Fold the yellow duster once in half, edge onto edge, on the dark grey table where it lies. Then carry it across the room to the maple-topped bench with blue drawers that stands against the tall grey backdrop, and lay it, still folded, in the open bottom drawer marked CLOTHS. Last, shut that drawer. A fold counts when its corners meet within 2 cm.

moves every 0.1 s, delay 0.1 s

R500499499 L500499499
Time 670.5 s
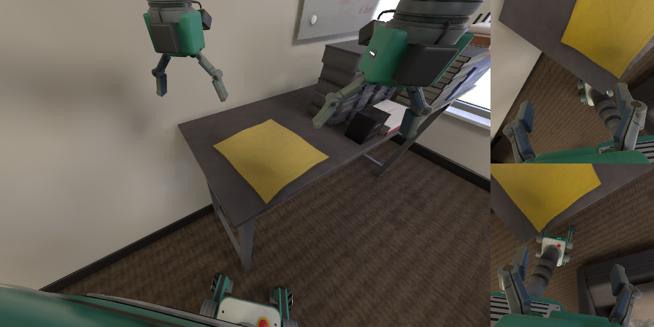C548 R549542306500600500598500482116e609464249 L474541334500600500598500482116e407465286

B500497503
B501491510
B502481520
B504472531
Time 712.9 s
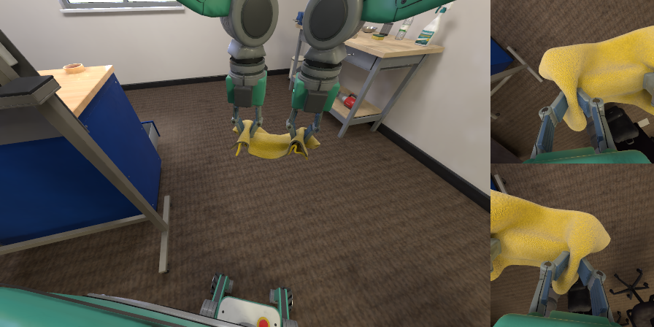C548 R534562327500600500598500481010e591475273 L503562332500600500598500482009e433472299

B508500503
B513499505
B518499506
B523499508
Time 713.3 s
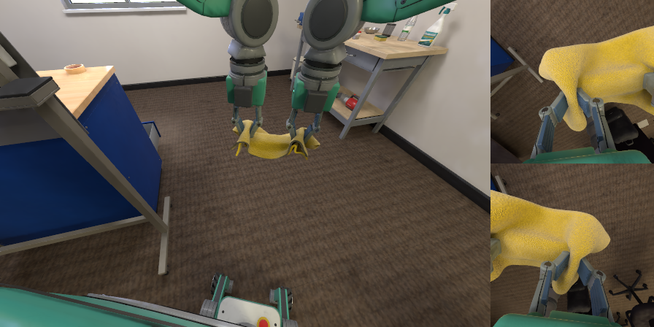C548 R534562327500600500598500481010e591475272 L503562333501600500598500482009e433472298

B527499509
B532499511
B536499513
B540499514
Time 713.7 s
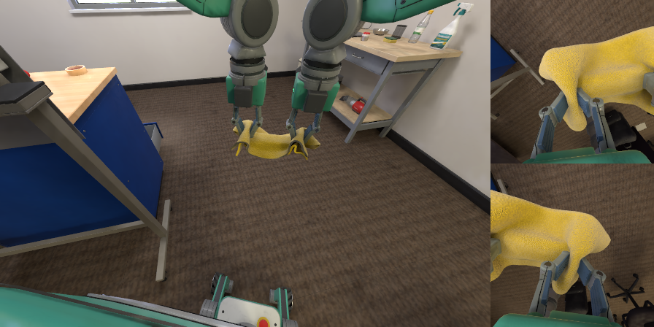C548 R534562327500600500598500481010e591475271 L503562333500600500598500482009e433472298

B545498515
B549498517
B552498518
B556498519
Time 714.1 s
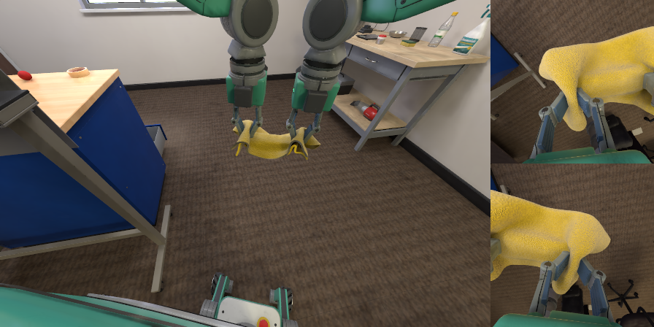C548 R534562327500600500598500481010e591475270 L503562333500600500598500482009e433472297

B559498520
B562499522
B564499523
B567498523
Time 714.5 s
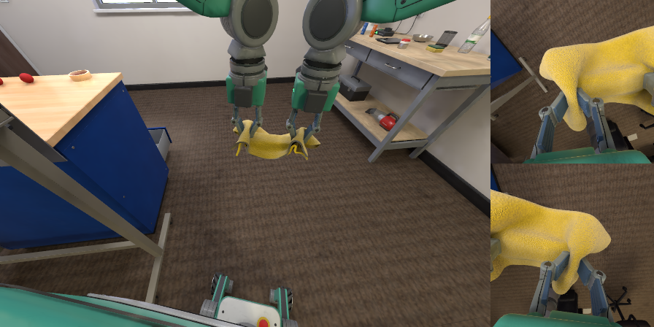C548 R534562327500600500598500481010e591475269 L503562333500600500598500482009e432472296

B569498524
B571498525
B573498525
B575498526
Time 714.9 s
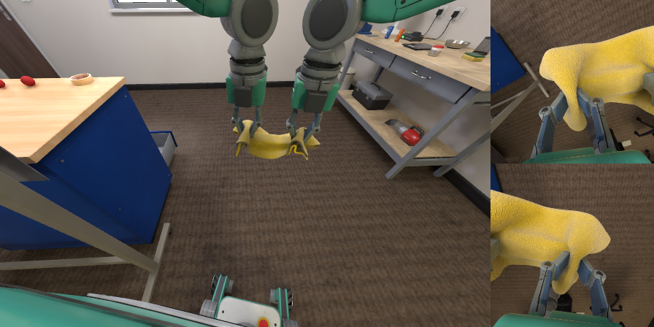C548 R534562327500600500598500481010e590475268 L503562332500600500598500482009e432472296

B575499526
B575498526
B575498526
B576498526
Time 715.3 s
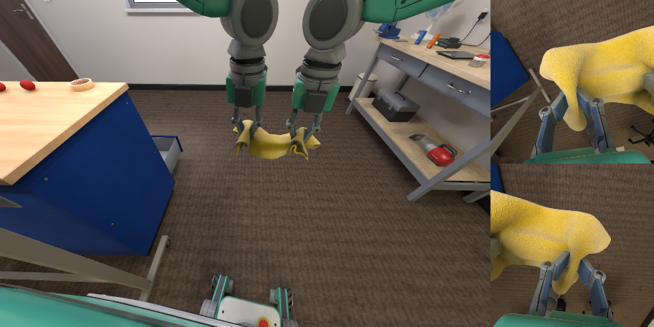C548 R534562327500600500598500481010e591475268 L503562332500600500598500482009e433472295

B576499526
B575498526
B574498526
B572498525
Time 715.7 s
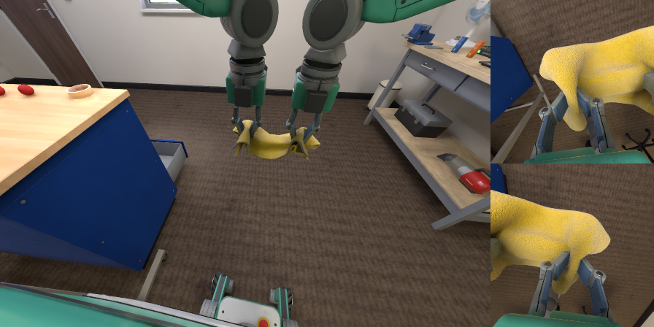C548 R534562327500600500598500481010e591475268 L503562332500600500598500482009e432472295

B571498525
B570498524
B567499523
B565499523
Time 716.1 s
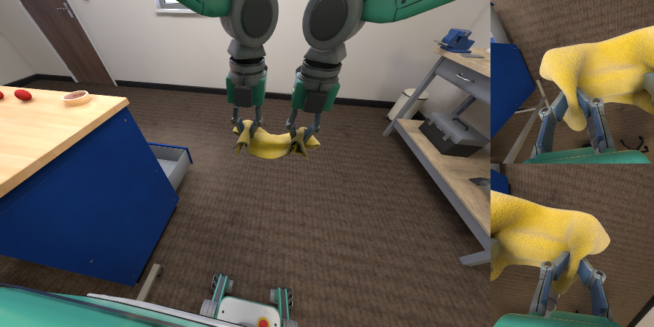C548 R534562327500600500598500481010e590475268 L503562332500600500598500482009e432472296

B562498522
B560498521
B556498519
B552498518
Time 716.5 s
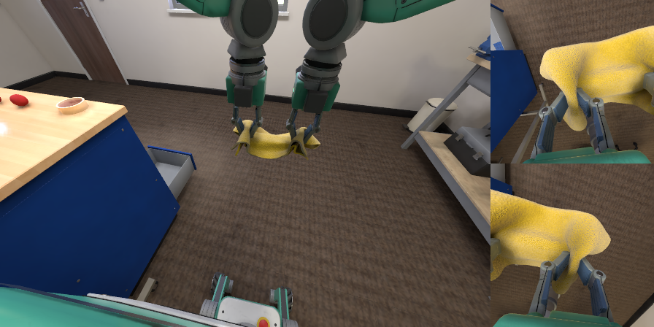C548 R534562327500600500598500481010e591475269 L503562332500600500598500482009e433472296

B549498517
B545499516
B541499514
B537499512
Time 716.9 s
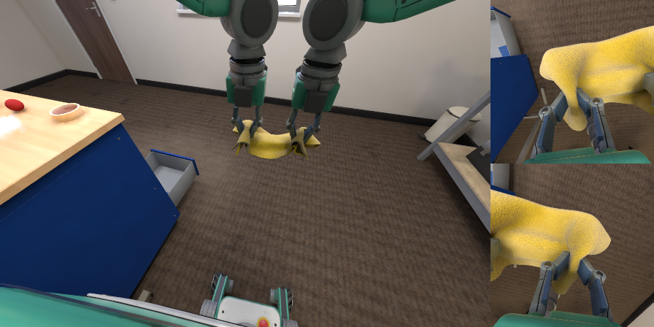C548 R534562327500600500598500481010e591475270 L503562332500600500598500482009e432472297

B533499511
B528499510
B523499508
B518499507
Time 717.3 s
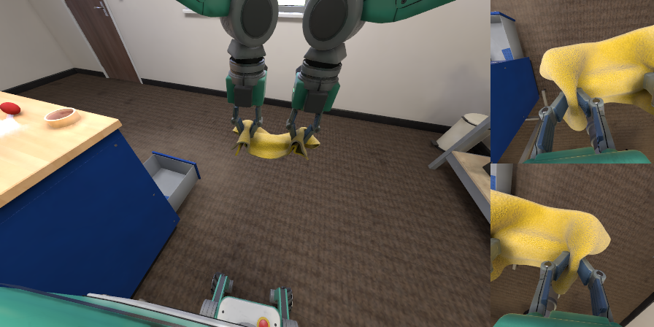C548 R534562327500600500598500481010e591474271 L503562332500600500598500482009e433472297

B514499505
B509500503
hold
B502499502
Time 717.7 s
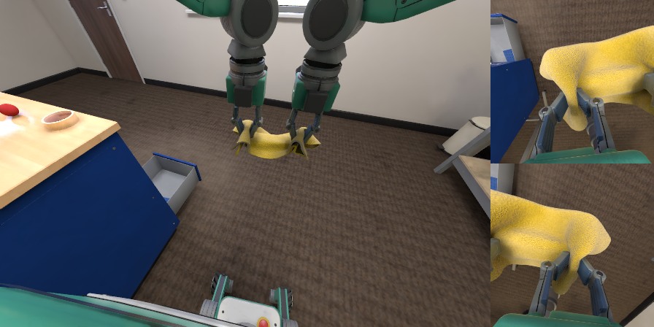C548 R534562327500600500598500481010e591474272 L503562332500600500598500482009e433472298

B504496504
B508493508
B512491511
B517488515
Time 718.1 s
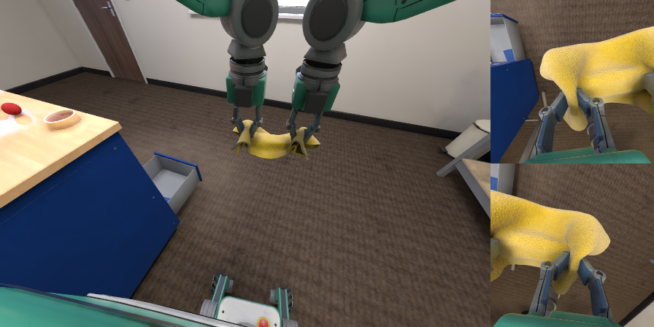C548 R534562327500600500598500481010e592475272 L503562333501600500598499482009e433472299

B520486518
B524483522
B528480525
B532478529
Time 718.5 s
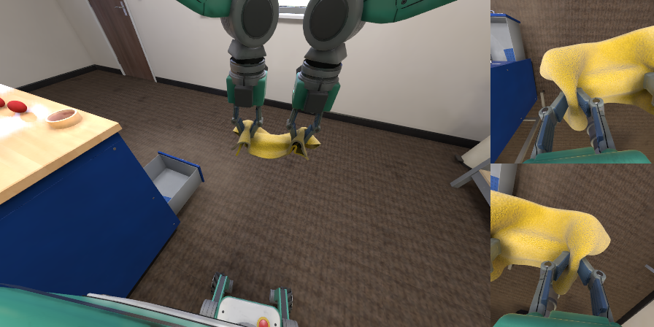C548 R534562327500600500598500481010e591475271 L503562333501600500598500482009e433472298

B535476532
B538474534
B541472537
B544470540
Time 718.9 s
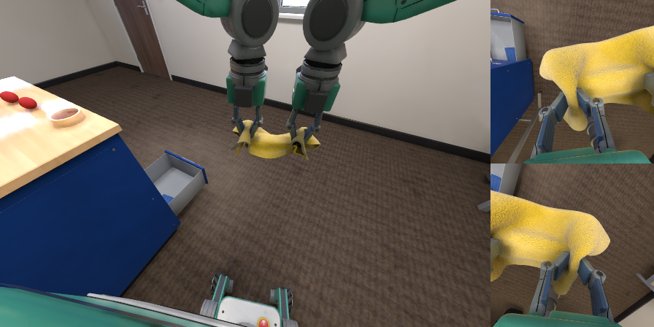C548 R534562327500600500598500481010e590475270 L503562333501600500598500482009e433472298

B546468542
B549466544
B552464547
B555463549
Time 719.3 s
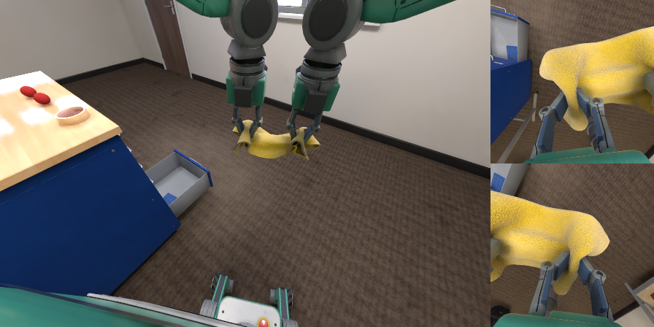C548 R534562327500600500598500481010e590475269 L503562333501600500598499482009e432472298

B556462550
B558461552
B560460554
B561460554
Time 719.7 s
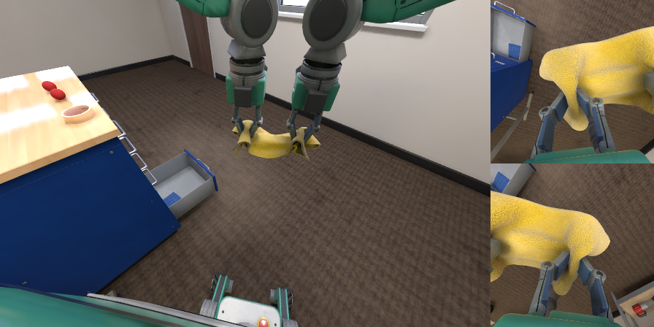C548 R534562327500600500598500481010e589475269 L503562333500600500598500482009e432472298

B562459555
B562458556
B563458556
B563458556
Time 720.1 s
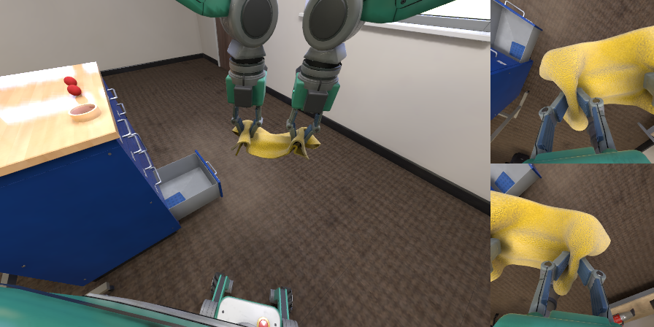C548 R534562327500600500598500481010e589475268 L503562333500600500598500482009e431472298

B563458556
B563458556
B562459556
B561460555
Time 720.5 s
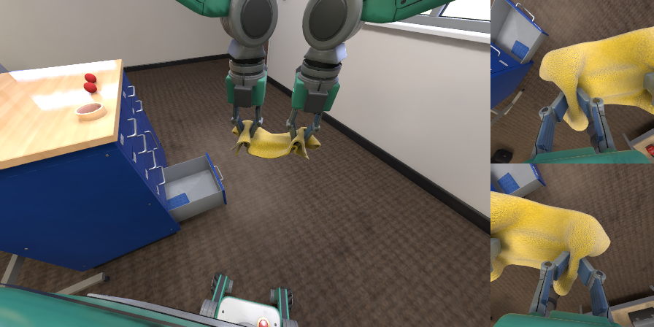C548 R534562327500600500598500482010e589475268 L503562332500600500598500482009e431472297

B560460554
B559460553
B557462551
B556463549
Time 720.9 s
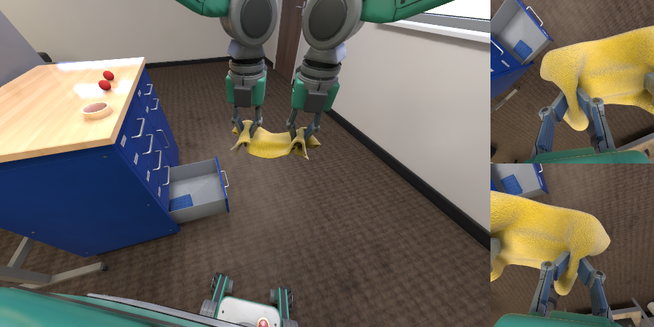C548 R534562327500600500598500482009e589475269 L503562332500600500598500482009e431472297

B553464548
B551465546
B548467543
B546469541
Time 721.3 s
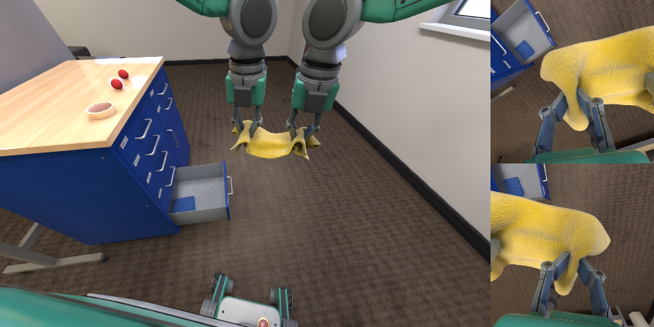C548 R534562327500600500598500482009e589475269 L502562332500600500598500482009e431472298

B543471539
B540472536
B536474533
B533477530
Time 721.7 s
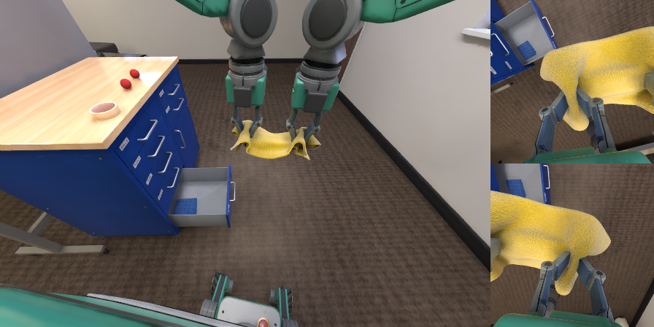C548 R534562327500600500598500482009e590475270 L503562332500600500598500482009e432472298

B530480527
B526482524
B522484520
B518487517
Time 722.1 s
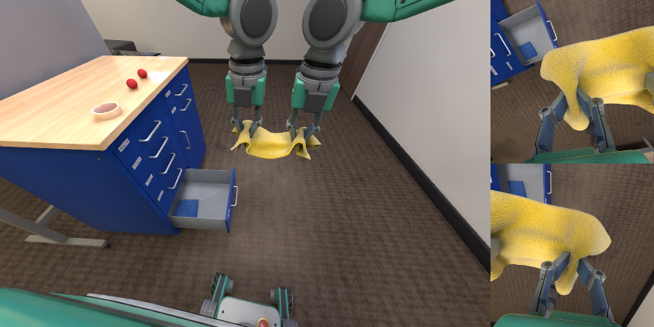C548 R534562327500600500598500482009e590475271 L502562332500600500598500482009e432472298

B514490513
B510492510
B507495506
B503498503
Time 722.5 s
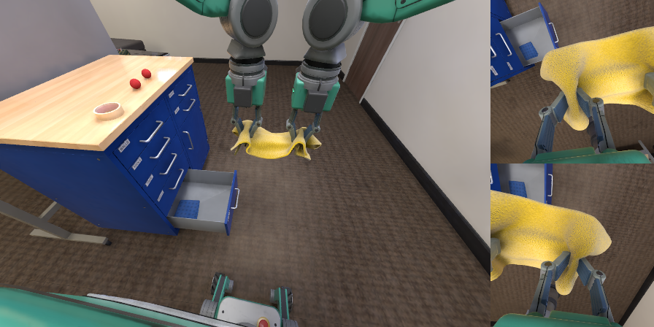C548 R534562327500600500598500482009e590475272 L502562332500600500598500482009e432472298

B501497503
B501493507
B503488512
B505483518
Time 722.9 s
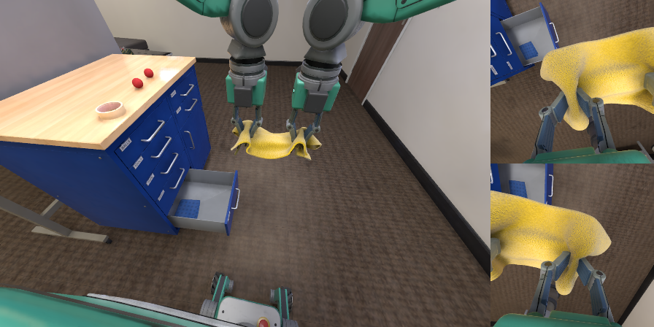C548 R534562327500600500598500482009e592475272 L503562332501600500598499482009e434472299

B506477524
B508472529
B509468533
B511463539
